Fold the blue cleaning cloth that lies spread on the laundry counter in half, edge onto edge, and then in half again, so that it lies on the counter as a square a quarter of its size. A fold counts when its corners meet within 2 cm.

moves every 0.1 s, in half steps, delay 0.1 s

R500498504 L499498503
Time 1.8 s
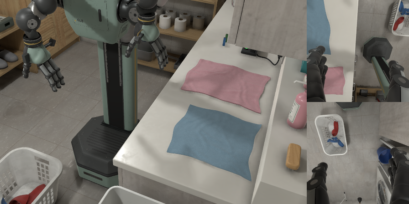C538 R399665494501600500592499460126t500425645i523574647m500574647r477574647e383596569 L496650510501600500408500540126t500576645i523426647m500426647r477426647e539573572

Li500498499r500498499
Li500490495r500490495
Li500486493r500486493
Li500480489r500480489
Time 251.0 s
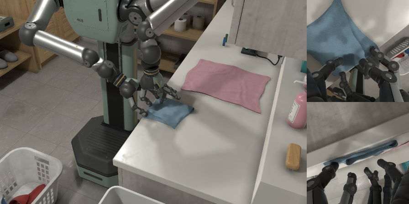C538 R500706510579554471548474584081t500450646i523603629m500549646r477603629e374652559 L502700506508600502406508466031t500511645i523396628m500463647r477395627e544593549

Rt500498499
hold
hold
L498508501
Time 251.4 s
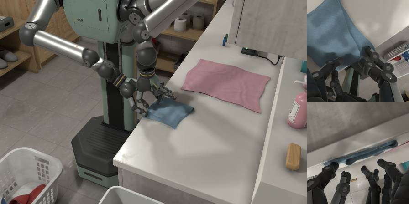C538 R500706510579554471548474584081t500449645i523603629m500549646r477603629e374652559 L500701506507600503408508462031t500511645i523396628m500463647r477395627e543593548

L498516501501500497500
L498520501
L499516503501500497500
L506510504
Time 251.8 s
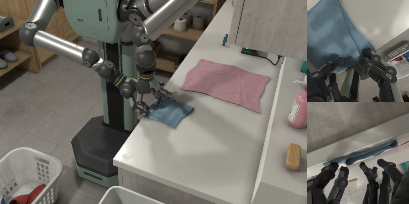C538 R500706510579554471548474584081t500449645i523603629m500549646r477603629e374652559 L500705506509600504408510462031t500511645i523396628m500463647r477395627e541594545

L512504508
L514500510
L514498510
L507498506
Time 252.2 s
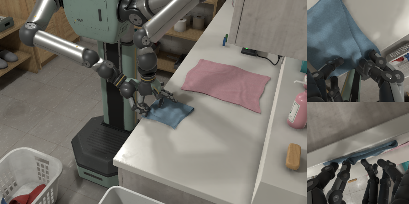C538 R500706510579554471548474584082t500449645i523603629m500549646r477603629e374652559 L503706507509600504408510462031t500511645i523396628m500463647r477395627e544595547

hold
hold
hold
Lt500497499m500509500
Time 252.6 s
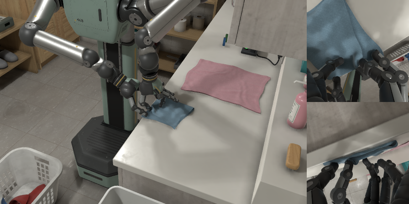C538 R500706510579554471548474584082t500449645i523603629m500549646r477603629e374652559 L503706508509600504408510462031t500511645i523396628m500463647r477395627e544595547

Rt500499501 Lm500513498
Lm500513498
Lm500513497
Lt500499500m500512496
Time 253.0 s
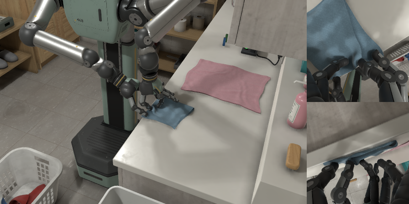C538 R500706510579554471548474584081t500449645i523603629m500549646r477603629e374652559 L503706508509599504408510462014t500509644i523396628m500477645r477395627e544595547

Lm500512496
Lm500510497
Rt500498500 Lm500509498
Lm500508498
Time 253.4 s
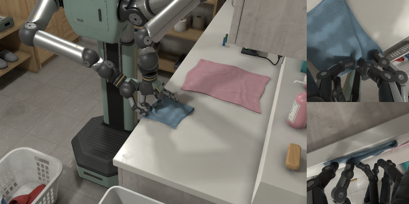C538 R500706510579554471548474584081t500450645i523603629m500549646r477603629e374652559 L503706508509599504408510462001t500508644i523396628m500489641r477395627e544595547

Lm500508498
Rt500498499 Lm500509498
Lm500509497
Lm500510496
Lm500510495
hold
Lm500510495
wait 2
Rt500499500 Lm500510495
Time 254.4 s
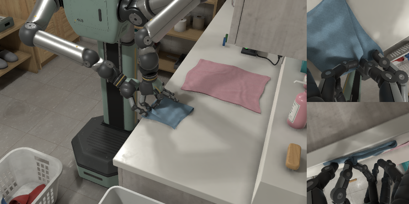C538 R500706510579554471548474584081t500449645i523603629m500549646r477603629e374652559 L503706508509599504408510462000t500512645i523396628m500495641r477395627e544595547

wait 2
L497498503m500510495
L493498505
L491498505
Rt500499501 L491498505
Lm500510495
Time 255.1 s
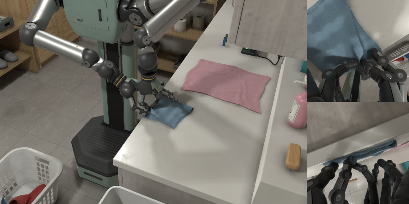C538 R500706510579554471548474584081t500449645i523603629m500549646r477603629e374652559 L502706508509599504408510462000t500512645i523396628m500495641r477395627e543595547

hold
L499498503
Rt500499500
L500498504
L498498507500498500500
L496498508500496500500
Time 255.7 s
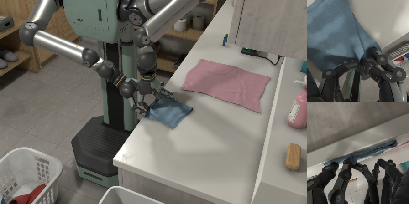C538 R500706510579554471548474584081t500450645i523603629m500549646r477603629e374652559 L502706509509599504408510462000t500512646i523396628m500496641r477395627e543595547

hold
hold
L500498504
Rt500499499
Lt500501500m500488505
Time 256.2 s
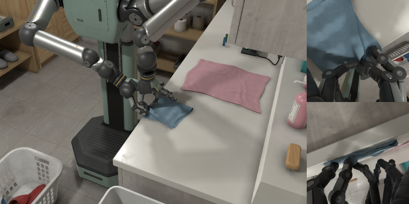C538 R500706510579554471548474584081t500450645i523603629m500549646r477603629e374652559 L501706509509599504409510461000t500512646i523396628m500496641r477395627e543595547

Rt500498499
Lm500488504
Lt500500499m500490502
Lm500491501
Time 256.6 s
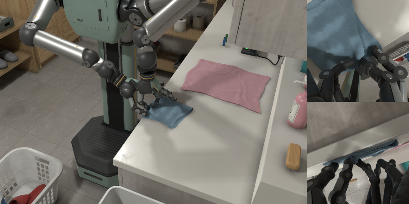C538 R500706510579554471548474584081t500449644i523603629m500549646r477603629e374652559 L501706509509599504409510461011t500513646i523396628m500484646r477395627e543595547

Rt500499500 Lm500491501
Lm500491501
Rt500499501 Lm500491500
Lm500491500
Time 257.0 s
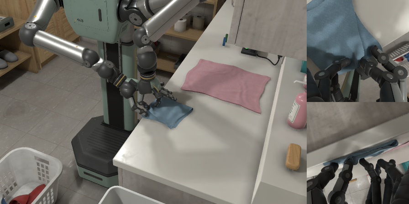C538 R500706510579554471548474584081t500449644i523603629m500549646r477603629e374652559 L501706509509599504409510461021t500513645i523396628m500474647r477395627e543595547

Lm500491500
Lm500492500
Lm500495500
hold
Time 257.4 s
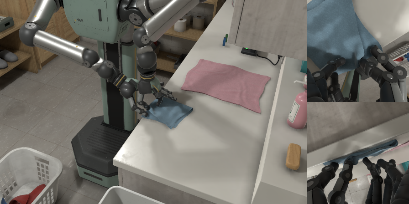C538 R500706510579554471548474584081t500449645i523603629m500549646r477603629e374652559 L501706509509599504409510461031t500513645i523396628m500464647r477395627e543595547

L498496501
L493492498
L490484497
L493474498
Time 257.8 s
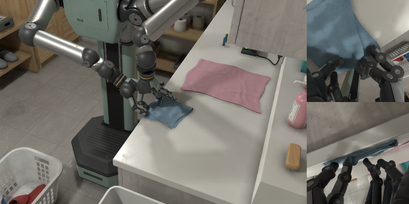C538 R500706510579554471548474584081t500450645i523603629m500549646r477603629e374652559 L500705509509599504409510461032t500513645i523396628m500463647r477395627e542594547

L500466500
L514460503
L521464505
L514480503
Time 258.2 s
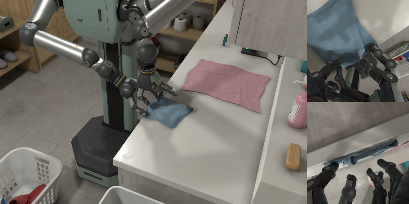C538 R500706510579554471548474584081t500450645i523603629m500549646r477603629e374652559 L503697509509600504409510460032t500513645i523396628m500463647r477395627e544591551

hold
hold
Rt500499499
L503498503498504501500
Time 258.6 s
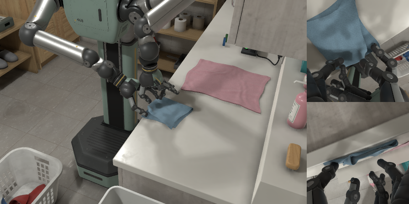C538 R500706510579554471548474584081t500450645i523603629m500549646r477603629e374652559 L503697509509599504409510461032t500513645i523396628m500463647r477395627e545591552

L513496506498514501500
Rt500498500 L522496507500524500500
L526496507501530502500
L527496509499534503500
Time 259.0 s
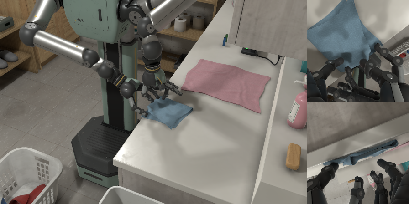C538 R500706510579554471548474584081t500449645i523603629m500549646r477603629e374652559 L507696509509600503403509476032t500513645i523396628m500463647r477395627e548592555

L529496510499536503500
L531498510498536501500
L531500510498534501500
L530500512501534502500
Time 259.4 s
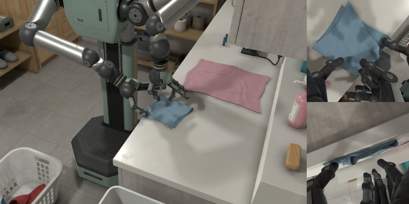C538 R500706510579554471548474584081t500449645i523603629m500549646r477603629e374652559 L514696511507600499400507502032t500513645i523396628m500463647r477395627e553593562

L532500512501534502500
L532500512501534502500
L533504513501534502500
L535508513498534501500
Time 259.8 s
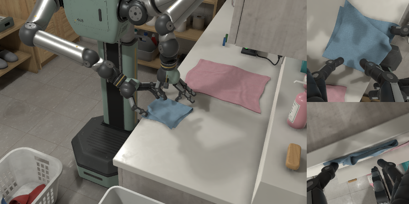C538 R500706510579554471548474584081t500449645i523603629m500549646r477603629e374652559 L521697513505600499404505528032t500513645i523396628m500463647r477395627e556593569

Rt500499501 L537512514498534501500
L533520515501532502500
L528536513503528501500
L521542509500520500500
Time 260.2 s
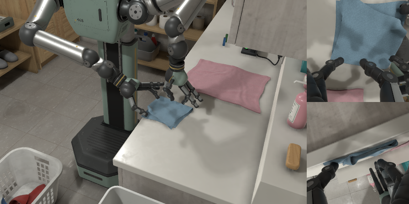C538 R500706510579554471548474584082t500449645i523603629m500549646r477603629e374652559 L528702515503600498414503551032t500513645i523396628m500463647r477395627e558594574

L510534505500510500500
Rt500499500 L503520503
L500508504
hold
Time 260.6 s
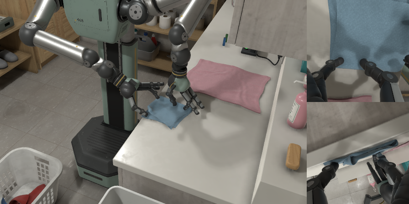C538 R500706510579554471548474584081t500450645i523603629m500549646r477603629e374652559 L530708516503600498416503554032t500512644i523396628m500463647r477395627e559596572

L502498506
Rt500499499 L505500507
L505500509
L503498507
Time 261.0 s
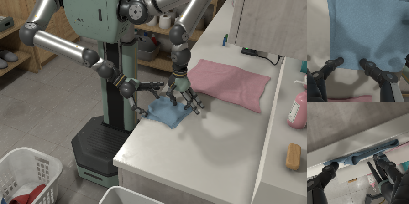C538 R500706510579554471548474584081t500450645i523603629m500549646r477603629e374652559 L531708517503600498416503554032t500512644i523396628m500463647r477395627e559595573

hold
hold
R498496505
R496490506t500498500
R493484511
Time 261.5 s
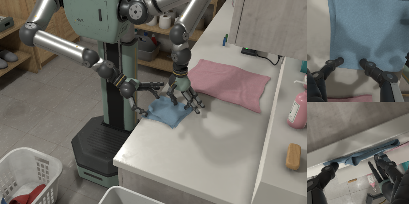C538 R500706510579554471548474584081t500449645i523603629m500549646r477603629e374652559 L531708517503600498416503554032t500512644i523396628m500463647r477395627e559595574

R492482518t500500501
R495488526t500501500
R498496529
R507500525
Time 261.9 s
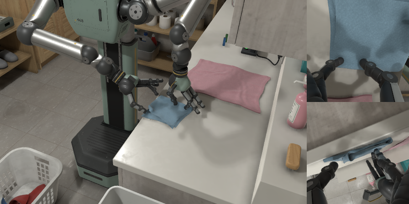C538 R499704514579554472548474584082t500449645i523603629m500549646r477603629e371651559 L531708517503600498416503554032t500512644i523396628m500463647r477395627e559595574

R514502520
R514500516
R511498511
R507492506
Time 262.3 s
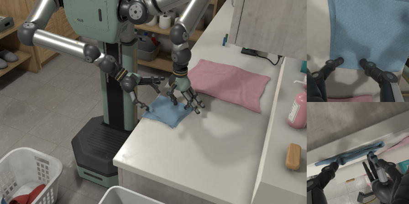C538 R502704518579554472548474584081t500450645i523603629m500549646r477603629e373652559 L531708517503600498416503554032t500512644i523396628m500463647r477395627e559595574

R501488504
R496486501
R492486496
R486488492
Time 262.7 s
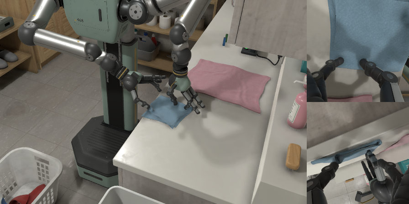C538 R502702518579554472548474584081t500450645i523603629m500549646r477603629e373651559 L531708517503600498416503554032t500512644i523396628m500463647r477395627e559595574

R476490488
R461488487
R443484491e455484504
R423480501e435482509
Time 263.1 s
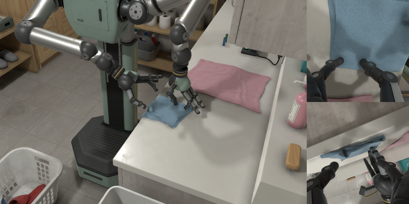C538 R495700515579554472548474584081t500450645i523603629m500549646r477603629e366648559 L531708517503600498416503554032t500512644i523396628m500463647r477395627e559595574

R414476511e425484515
R445484512e453492511
Re484494504
R501500504
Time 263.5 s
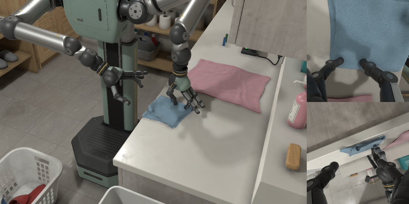C538 R481696516579554472548473584081t500450645i523603629m500549646r477603629e354646562 L531708517503600498416503554032t500512644i523396628m500463647r477395627e559595574

hold
hold
hold
L501500504
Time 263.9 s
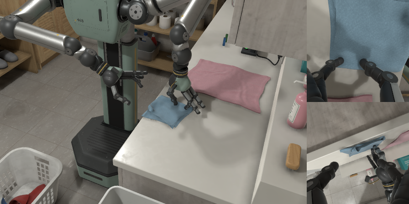C538 R482696516579554472548473584081t500450645i523603629m500549646r477603629e354646562 L531708517503600498416503554032t500512644i523396628m500463647r477395627e559595574

L503502503
L508500504
L513500506
L517500506
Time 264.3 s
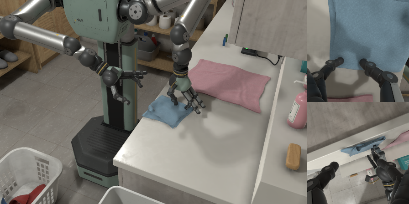C538 R482696516579554472548473584081t500450645i523603629m500549646r477603629e354646562 L532708517503600498416503554032t500512644i523396628m500463647r477395627e559595575

L520500508
L518500508
L515500507
L513500506
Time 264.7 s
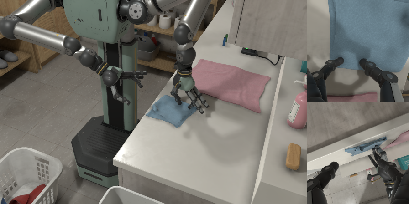C538 R482696516579554472548473584081t500450645i523603629m500549646r477603629e354646562 L536708518503600498416503554032t500512644i523396628m500463647r477395627e559594577

L510500505
hold
hold
L500500504
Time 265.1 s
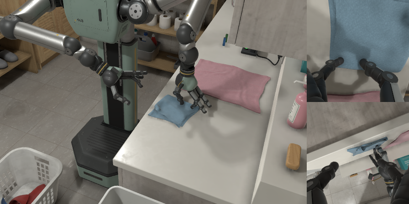C538 R482696516579554472548473584081t500450645i523603629m500549646r477603629e354646562 L538708519503600498416503554032t500512644i523396628m500463647r477395627e559593578

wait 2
L500494504
L500488504
L497474503
L495460504
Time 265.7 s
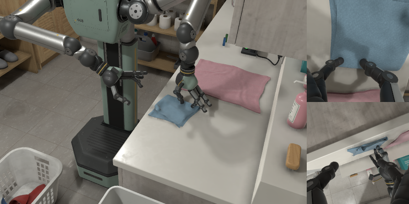C538 R482696516579554472548473584081t500450645i523603629m500549646r477603629e354646562 L538705519503600498416503554032t500512644i523396628m500463647r477395627e559592579

L492448507
L489446511
L491464510
hold
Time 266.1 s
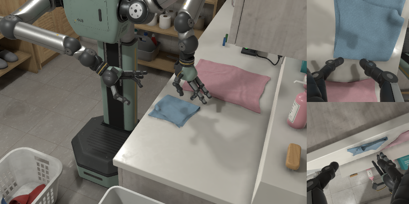C538 R482696516579554472548473584081t500450645i523603629m500549646r477603629e354646562 L536696520503600498416504554032t500512644i523396628m500463647r477395627e557588583

hold
hold
R469494507t500498500m500502500 L485482506500496500500t500514501i500501501m500511500r500501501
R435490514t500495500m500505500 L468464512500494500500t500519501m500507500
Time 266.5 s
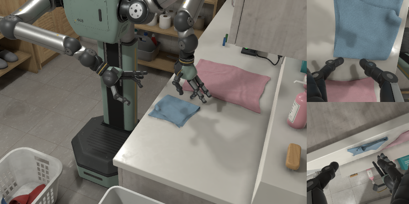C538 R482696516579554472548473584081t500450645i523603629m500549647r477603629e354646562 L536696520503600499416503554032t500513644i523396628m500463647r477396627e556587584

R408486517t500491500m500509500 L447452518501492502500t500521500m500502500r500501501
R399486521t500489500m500511500 L429452522501490502500t500518500m500494500r500501501
R401488520t500491500m500510500e420484543 L415460525501488502500t500515500m500491500
R406490518t500493500 L407468526501490504500t500513500m500489500
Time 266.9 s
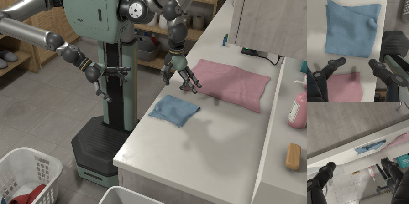C538 R461694520579554471548473583100t500441645i523603629m500559647r477603629e338645568 L523686524502600499412503548051t500534645i523397629m500466647r477397629e554584586

R415490517 L405476527501492504500t500513500m500488500
R425490515 L405480527503492503500t500513500m500488500
R447492511 L431488521503494501500t500513500m500488500
R472496506 L462494512t500513499m500488499
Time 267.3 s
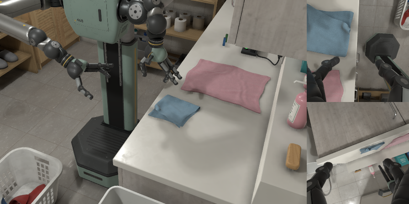C538 R444692523579554471548473583109t500436645i523603629m500563647r477603629e322642579 L503681529501600500409501542079t500549646i523397629m500452647r477397629e552582582

R487498505 L478496508499498503500
R487498505 L478498510501500502500m500495500e514520474
R485496506 L476498509501500502500t500503500m500498500e545580438
R487498505 L482496504501498502500e552600434
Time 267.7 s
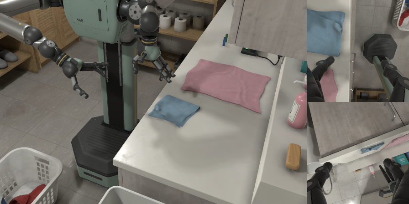C538 R440691524579554472548473584109t500436645i523603629m500563647r477603629e318642583 L497681531501600500409501541099t500559645i523397629m500442647r477397629e555589574

Le527560462
hold
L498498505
hold
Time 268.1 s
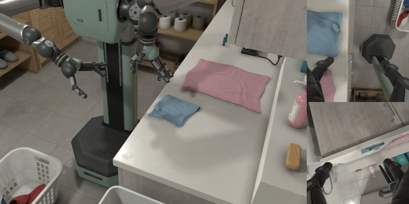C538 R439691524579554472548473584109t500436645i523603629m500563647r477603629e318642583 L496680531500600500409500540100t500560645i523397629m500442647r477397629e559596569

hold
hold
R500500500
hold
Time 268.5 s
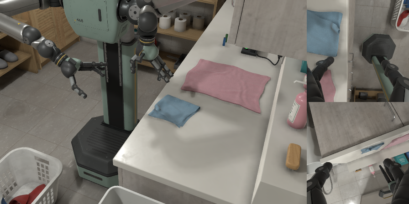C538 R439691524579554472548473583109t500436645i523603629m500563647r477603629e318642583 L496681531500600500409500540100t500560645i523397629m500442647r477397629e558596569

hold
hold
hold
hold
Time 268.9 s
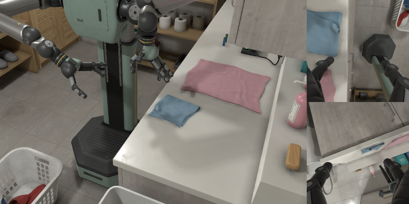C538 R439691524579554472548473584109t500436645i523603629m500563647r477603629e318642583 L496681531500600500409500540100t500560645i523397629m500442647r477397629e558596569

hold
hold
hold
hold
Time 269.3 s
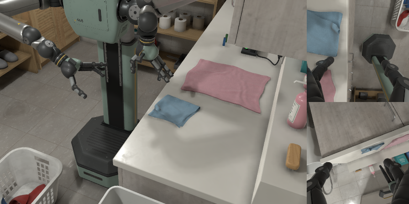C538 R439691524579554472548473583109t500436645i523603629m500563647r477603629e318642583 L496681531500600500409500540100t500560645i523397629m500442647r477397629e558596569

done
